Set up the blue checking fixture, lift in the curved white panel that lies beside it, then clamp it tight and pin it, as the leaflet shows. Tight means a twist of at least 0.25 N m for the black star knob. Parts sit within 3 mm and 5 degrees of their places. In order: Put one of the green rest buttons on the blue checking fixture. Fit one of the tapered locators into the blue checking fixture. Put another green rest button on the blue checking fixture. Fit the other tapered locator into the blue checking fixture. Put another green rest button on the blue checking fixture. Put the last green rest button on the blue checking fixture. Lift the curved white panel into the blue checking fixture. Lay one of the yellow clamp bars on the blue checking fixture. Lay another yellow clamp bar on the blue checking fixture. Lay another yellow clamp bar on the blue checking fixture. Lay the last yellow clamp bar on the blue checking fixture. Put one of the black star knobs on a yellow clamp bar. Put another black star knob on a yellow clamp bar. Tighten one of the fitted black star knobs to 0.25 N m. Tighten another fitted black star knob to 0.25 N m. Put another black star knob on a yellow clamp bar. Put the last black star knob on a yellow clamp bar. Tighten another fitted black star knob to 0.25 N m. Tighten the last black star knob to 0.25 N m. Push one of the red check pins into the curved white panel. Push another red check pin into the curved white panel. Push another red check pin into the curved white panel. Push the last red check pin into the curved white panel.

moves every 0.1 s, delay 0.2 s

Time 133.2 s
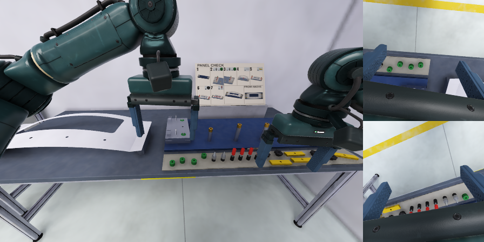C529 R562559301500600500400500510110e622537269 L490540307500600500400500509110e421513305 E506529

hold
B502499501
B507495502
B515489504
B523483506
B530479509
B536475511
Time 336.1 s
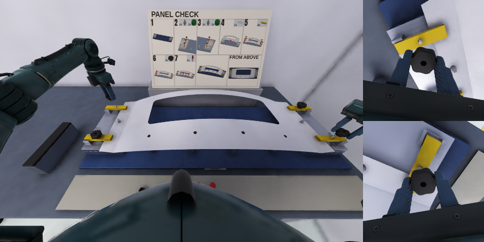C546 R657594326500600501562500422035e632543254 L411587375500600500583500444035e403539301 E500546

hold
hold
hold
R502503500500502500500 L501509501
R504506500499503500500 L502518501500501500500
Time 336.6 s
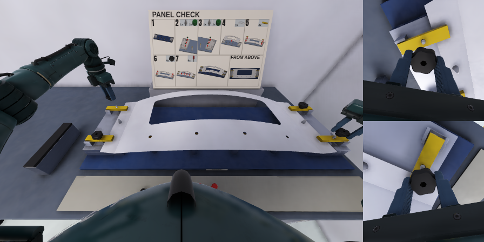C546 R657594326500600501562500422035e632543254 L411587375500600500583500444035e402539301 E500546

L502523501
R501502501500501500500 L502521501500501500500
L501513501
R500500500
L500500500
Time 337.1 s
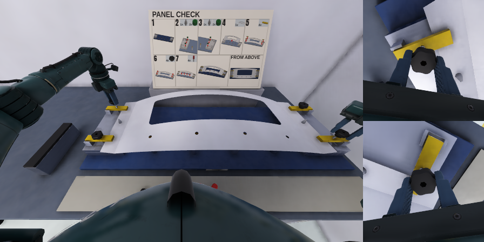C546 R658596326500600500560500420035e632543255 L412596375500600500582500443035e403543301 E500546

L500500500
hold
hold
hold
L500500499
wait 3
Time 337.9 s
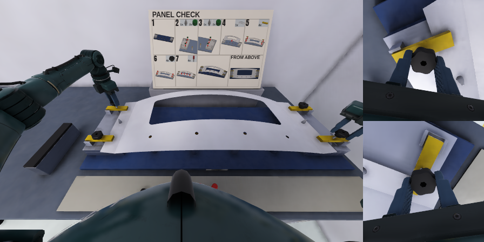C546 R658596326500600500560500420035e632543255 L412596376500600500582500443035e403543301 E500546

R500501501 L500501501
R500502501 L500503501
R501504502 L499504501
R501504502 L499504501
R501504502 L499504501
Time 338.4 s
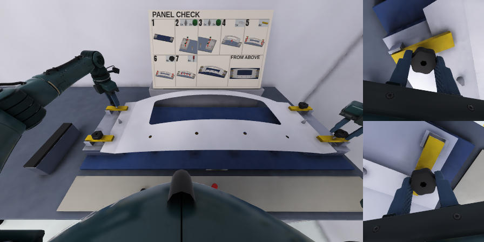C546 R658597326500600500560500420035e631544256 L412597376500600500582500443035e404544301 E500546

R501505500 L499505501
R500505500 L500505500
R500505500 L500504500
R500503500 L500503500
hold
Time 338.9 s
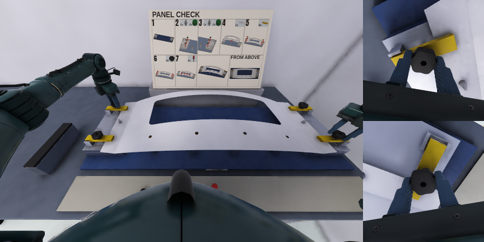C546 R658599327500600500560500420035e631545257 L411599376499600500582500443035e404545302 E500546

hold
R499502500500523500500 L499503500500524500500
R499502499500546500500 L499504500500548499500
R500502499500557500500 L498504500500559500500e499499499
R500502498501558500500 L498504500500560500500e499498499
R499502498501558500500 L498504500500560500500e499499499
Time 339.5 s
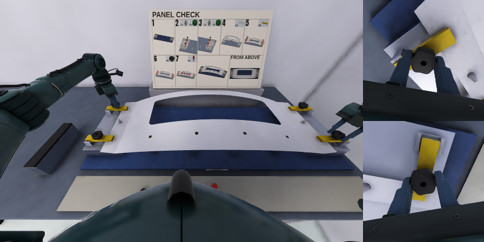C546 R658599327500600500532500405035e631545257 L411599376500600500559500420035e404545302 E500546

R499502498501558500500 L497504500501560500500e498501500
R499502497501559500500 L497504501501560500500
R499502497501559500500 L497503501501560500500
R498502497501558500500 L497503501501560500500
R498502497501558500500 L497503502501560500500
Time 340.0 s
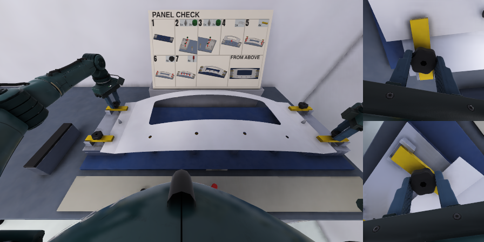C546 R658600327500600500434500425035e631545257 L411599376500600500457500410035e404544302 E500546

R497502496500558500500 L497503502501560499500e501499501
R497502496500558500500 L497503502501559499500
R496502496500558501500 L497504503501560499500
R496502497500558501500e501498496 L498503503501560499500
R495502497500558501500e501497498 L498503503501560499500e501499502
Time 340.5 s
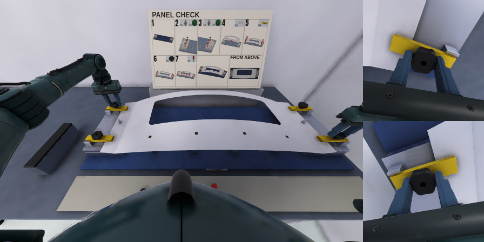C546 R658600327501600501405500530035e631546257 L411599376499600500400499507035e405544302 E500546

R495502497500558502500 L498503503501560499500
R495502498500558502500 L499503503501560499500
R494502498500558502500 L499503503501560499500
R494502499501557502500 L499503503501559499500e501499501
R495502499501557502500 L500503503501559499500
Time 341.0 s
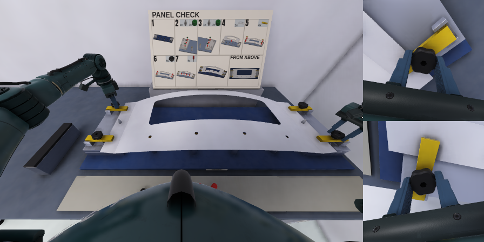C546 R659600327502600500468500595035e631546257 L411599377499600500450500586035e405543302 E500546

R495502500501558502500 L500503503501560499500
R495502500502558501500 L500503502501560499500
R496502501502557501500 L500503502501560499500e499498500
R496502501502558501500 L500503502501561499500
R497502501502558501500e501498496 L500503501500561499500
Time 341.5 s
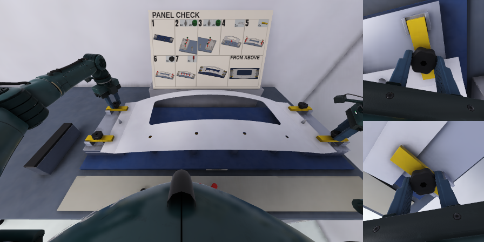C546 R659600327501600499566500575035e630547258 L411600376499600500552501585035e404543302 E500546

R497502501502553500500 L500503501500556499500
R497502501502534500500 L500503501500536499500
R497502501501514500500
hold
hold
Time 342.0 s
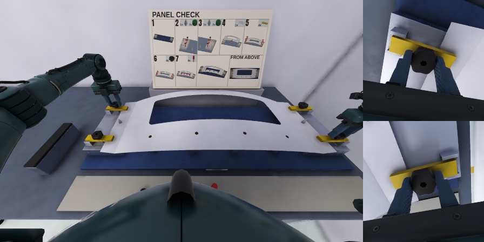C546 R659600327500600499600500493035e631546258 L411599376499600500600501506035e404543302 E500546

R500500501500500500500 L500501501500500500500
hold
hold
hold
R500500500 L500500500
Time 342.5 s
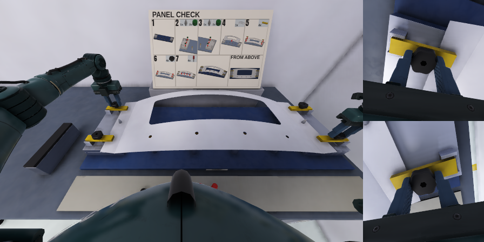C546 R659600327500600499600500491035e631546258 L411599376499600500600501505035e404543302 E500546

hold
hold
hold
R500500501500500500523 L500500500500500500523
hold
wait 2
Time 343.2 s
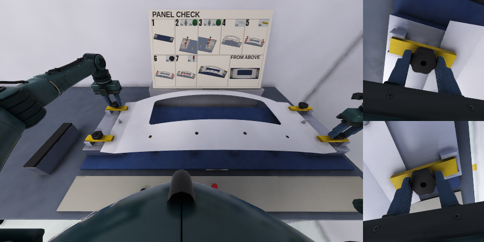C546 R659600327500600499600500491045e631546257 L412599376499600500600501505047e404543302 E500546

hold
R499501500501485500500 L500501501500485499500
R498502500500461500500 L500503501500462499500
R499501499500445500500 L501503500500446500500
R499501500499441500500 L500502500499441500500
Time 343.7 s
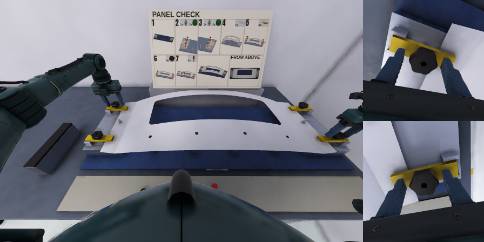C546 R658600327500600500599500517058e631546257 L411600376500600500595500530058e404543302 E500546

R500501500499441500500 L500500500499441500500e501499499
R500501500499440500500 L500500500500440500500
R500500499500440500500 L500500500500440500500
R500500499500439500500 L500500500500439500500
R500500500499440500500 L500501500499440500500
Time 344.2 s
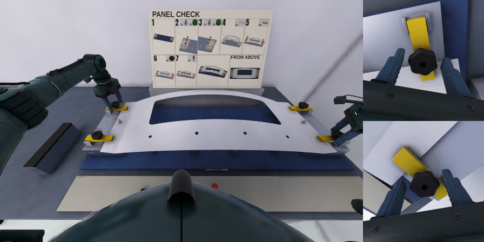C546 R658600327500600500541500591058e631546257 L411600376500600500529500596058e404543302 E500546

R500500501499440500500 L500500500499440500500e501498500
R500500501499441500500 L500500500500441500500
R500500500500441500500e501495500 L500499501500441500500
R500500499500440500500 L500501500500440499500
R500499499500440499500 L500501500500440499500
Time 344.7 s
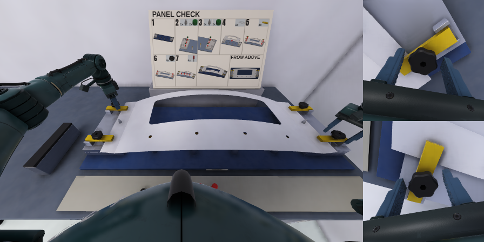C546 R658600327500600500430500572058e631546257 L411600377500600500421500562058e405544302 E500546

R500500500499441499500 L499500500499441500500
R500500500499440500500 L500500500499440500500e501498500
R500500500499440500500 L500500500499440500500
R500500500500441500500 L499499500500441500500
R500500500500440500500 L500500500500440500500
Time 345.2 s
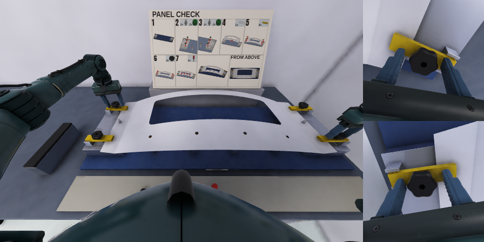C546 R658600327500600500404500471058e631545256 L411600376500600500409500458058e405544302 E500546

R500501500499440500500 L500500500500440500500
R500500500499440499500 L500500500500440500500e500500501
R500500500500440499500 L500500500500440500500
R500500500500440500500 L500500500500440499500
R500500500499440500500 L500501500499440499500
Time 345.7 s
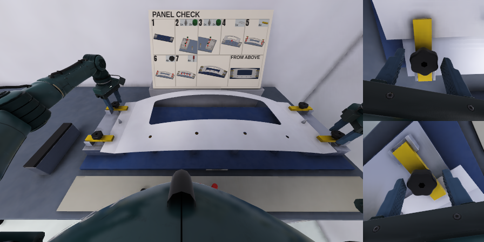C546 R658600327500600500481500402058e631545256 L411600377499600500495500400058e405545302 E500546

R500500500499456500500 L499501500499456500500
R500500500500479500460 L500500500500479500460
R500500500500495500460 L500499500500495500460
R500500500500500500460 L500500500500500500460
R499500500500500500460 L501500501500500500460
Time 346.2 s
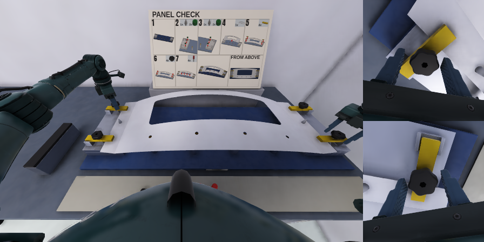C546 R658600327500600500543500410045e631546257 L411600376500600500554500416049e405546302 E500546

R500500500500500500464 L500500500500500500460
hold
hold
R500500500500515500500 L499500501501515500500e498496500
R500500500500539500500 L499500501501539500500
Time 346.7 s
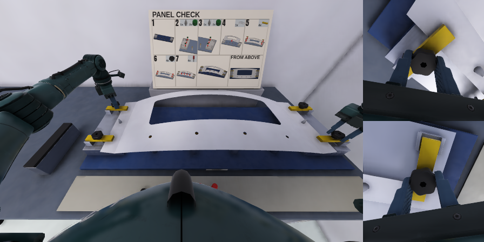C546 R658600327500600500543500410035e631546257 L411600376500600499554499416035e405546302 E500546

R500500499501545500500 L499500501501545500500
R500500499501534500500e502496499 L499500502501534500500
R500500499501524500500 L499500501501525500500
R500500499501520500500 L499500501501521500500
R500500499501520500500 L499500501501520500500
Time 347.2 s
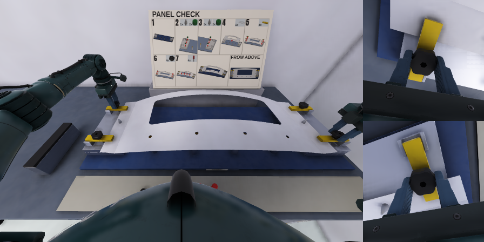C546 R658600327500600500484500401035e631545257 L411600376500600499498499400035e405545302 E500546

R500500498501520500500 L499500502502521500500
R500500498501530500500 L499500502502531500500
R500500498501546500500 L499500501502546499500e497497499
R500500498501556500500 L499500501502556499500
R499500497501559500500 L499500501502560499500
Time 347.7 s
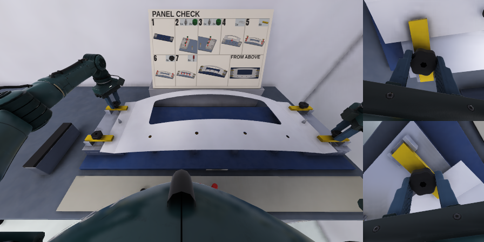C546 R658600327500600499445500417035e631545257 L411600376500600499457499410035e405545302 E500546

R499500497501560500500 L499500502502561499500
R499500497501560500500 L499500502502561499500
R498500496501560500500 L499500501501561499500e499498500
R498500496501560500500 L499500501501561498500
R497500496500560500500 L499500501501561498500
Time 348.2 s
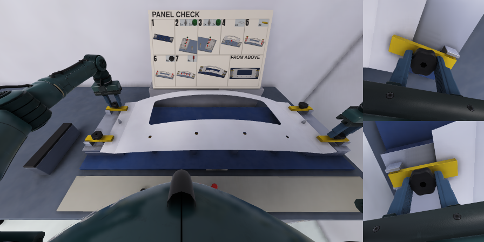C546 R659600327500600500400500509035e630546257 L411600376499600499400499495035e405545302 E500546

R497500496500560500500 L499500501501561498500
R496500497500560501500 L499500501501561498500e499496501
R496500497500560501500 L499500501500561498500
R495500497500560501500 L499500501500561499500
R495500498501560501500e502496497 L499500501500561499500
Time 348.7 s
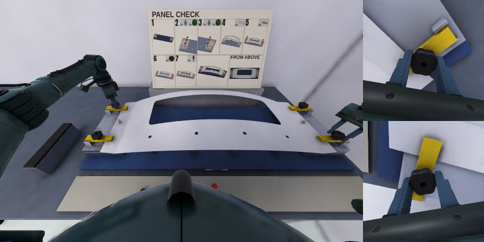C546 R659600327501600500462500593035e630546257 L411600376499600500450499586035e404544302 E500546

R495500498501560501500 L499500501500561499500
R495500499502560501500 L499500501500562499500
R495500499502560501500 L499500501500561499500e502497502
R496500500502560500500 L499500501500561499500
R496500500502559500500 L499500501500561499500
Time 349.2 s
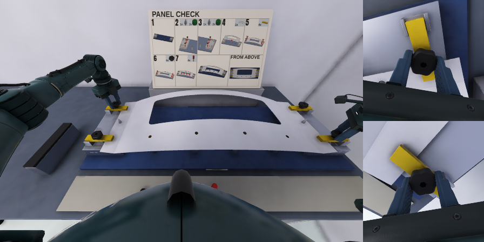C546 R659600327501600499565500576035e631546257 L411600376499600500554500584035e404544302 E500546

R496500501502559500500 L499500502500560500500
R497500501502545500500 L499500502500546500500
R497500501501522500500 L499500502500523500500
hold
hold
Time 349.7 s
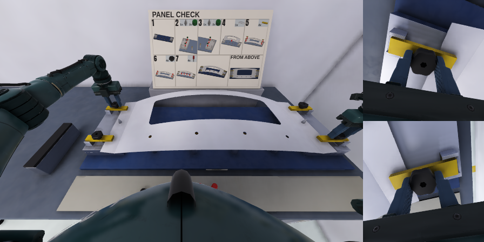C546 R659600326500600499600500491035e631547257 L411600376500600500600500505035e404544302 E500546

R499500500500500500500 L499501500
hold
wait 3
R500500500500500500500 L500500500
hold
hold
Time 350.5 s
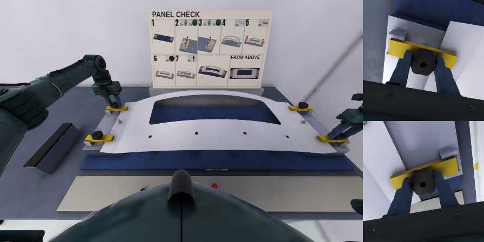C546 R659600326500600499599500489035e631547257 L411600376500600500600500504035e404544302 E500546

hold
R500500500500500500523 L500500500500500500523
hold
hold
hold
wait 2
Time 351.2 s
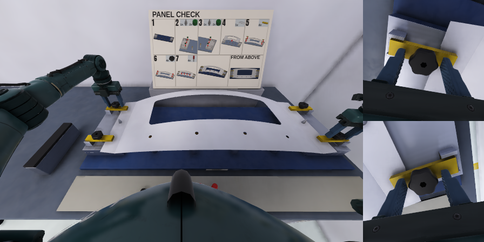C546 R659600326500600499599500489058e631547257 L411600376500600500600500505058e404544302 E500546

R499500500501492500500 L500500500500493500500
R499500501501469500500 L499500501500471500500
R499500501500449499500 L499500501500451499500
R498500501500441499500 L500500501500442499500
R499500500499441500500 L500500500499440500500
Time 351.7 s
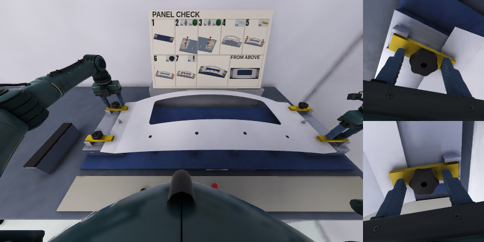C546 R658600327500600500596500529058e631546256 L411600376500600500591500541058e405544302 E500546

R500500499499440500500 L500500500499440500500e501497501
R500500500499440500500 L500500500499440500500
R500500500499440500500 L500499500500440500500
R500500500499440500500 L500500500500440500500
R500500500500440500500 L500501500499440500500
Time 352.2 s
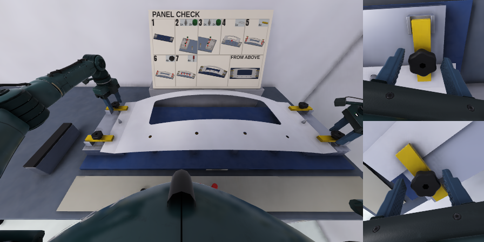C546 R658600327500600500519500598058e631547256 L411600376500600500506500600058e405544302 E500546

R500500500500440500500 L500500500499440500500
R500500500499440500500e500496500 L500500500499440500500
R500500500499440500500 L500500500500440500500
R500500500499440500500 L500501500500440500500e499499501
R500501500499440500500 L500500500499440500500
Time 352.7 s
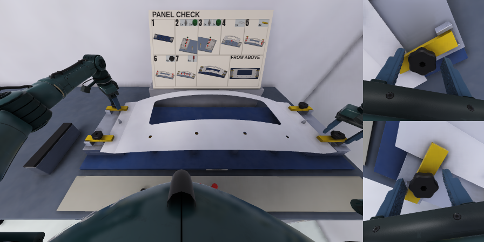C546 R658600327500600500422500562058e631546256 L411601377500600500414500551058e405546302 E500546

R500500500500440500500 L500499500499440500500
R500499500500440500500 L500500500500440500500
R500500500500440499500 L500501499500440500500
R500500501499441499500 L500500500500440499500
R500500500499440500500 L500500500500440500500e499499500
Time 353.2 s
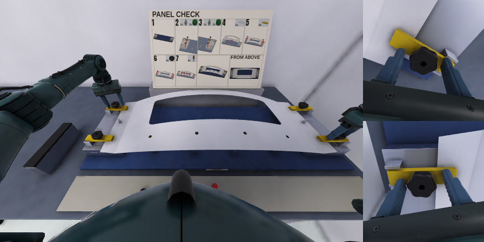C546 R658600326500600500405500469058e631546256 L411600377500600500410500457058e405546302 E500546

R500500500499440500500 L500500500499440500500
R500500500500440500500 L500500500500440500500
R500500500500440500500 L500500500500440500500
R500500500499440500500e500496500 L500500500500441500500
R500500500499447499500 L500500500499448500500
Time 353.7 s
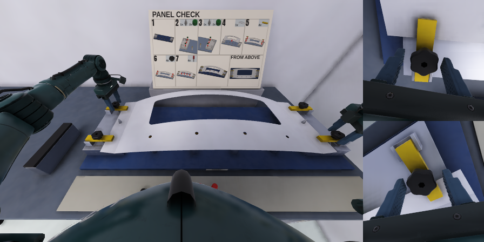C546 R658600327500600500483500401058e631546256 L411600376500600500497500400058e405547302 E500546

R500500500500469500500 L500500500500469500500
R500500500500489500460 L500500500500489500460
R501500500500499500460 L500500500500498500460
R500500500500500500460 L500500500500500500460
R500500500500501500460 L500500500500500500460
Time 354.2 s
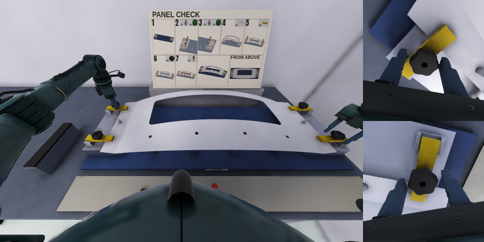C546 R658600327500600500542500409046e631545256 L411600377500600500554500416043e406548302 E500546

R500500500500501500463 L499500501501500500490
L499500501501500500490
R500500500500507500500 L499500501500508500490
R500500500500529500500 L499500501501529500500e498496500
R500500500501549500500 L499500501501549500500
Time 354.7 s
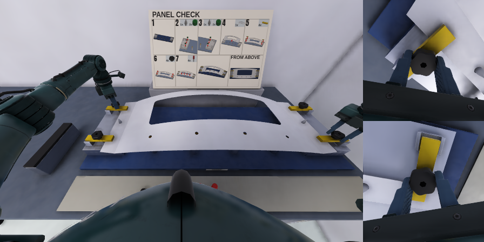C546 R658600327500600500539500408035e631545257 L411601376500600500551500414035e406548302 E500546

R500500499501558500500 L499500501501559500500
R500500499501555500500 L499500501501556500500
R500500498501541500500 L499500501501541500500
R500500498501527500500 L499500501501527500500
R500500497501522500500 L499500501501522500500
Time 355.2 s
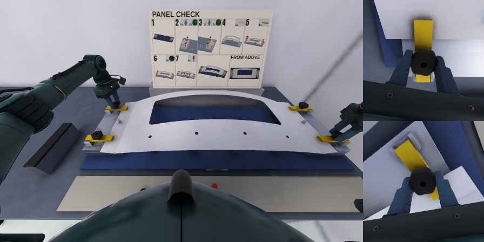C546 R658600327500600500454500411035e631546257 L411601376500600499467499406035e405547302 E500546

R500500497501521500500 L499500501501521499500
R500500497501520500500 L499500501501521499500
R500500497501525500500 L499500501501525499500e499497500
R500500496501539500500 L499500501501539499500
R499500496501553500500 L499500501501553499500
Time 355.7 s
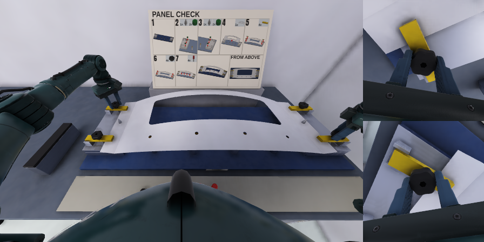C546 R658600327500600500427500432035e631546257 L411601376500600499437499423035e405547302 E500546

R499500496500560500500 L499500501501560499500
R498500496500561500500e502496497 L499500501501561499500
R498500495500560500500 L499500501501561499500e499496500
R497500495500560500500 L499500501501561499500
R496500495500560500500 L499500501501561499500
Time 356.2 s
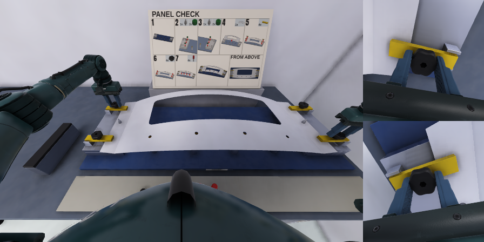C546 R659600328500600501406500533035e630545257 L411601376499600499402499519035e405546302 E500546

R496500496500559501500 L499500501501560498500
R495500496500560501500 L499500501501560498500
R495500497500560501500 L499500501500561499500
R494500497501560502500 L499500501500561499500e501495501
R494500498501560501500 L499500501500561499500
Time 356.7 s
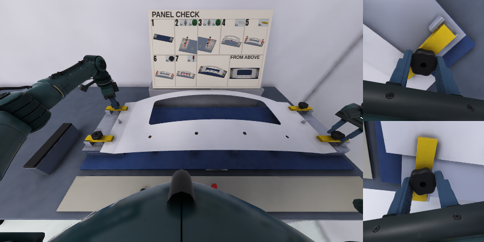C546 R659601327501600500486500599035e630546257 L411601376499600500471500596035e404546302 E500546

R494500499501560501500 L499500501500561499500
R494500499502559501500 L499500501500561499500
R495500500502560501500 L499500501500561499500
R495500500502560501500 L499500501500561499500
R496500501502560500500 L499500501500560499500e501496500
